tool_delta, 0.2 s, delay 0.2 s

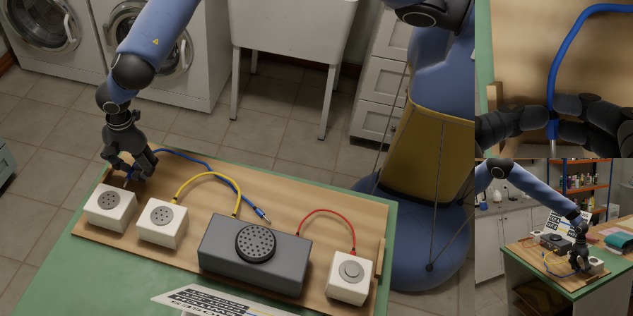R -268 957 740, 0 100 -2, 95 0 -33, 5, tips 0 -16 158, 15 7 161, -15 15 160. Base. Camera 1858, 0 77 64, 100 -1 0

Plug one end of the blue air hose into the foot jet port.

R489500501500497507495t500516491i500486491m500486493 B500500500
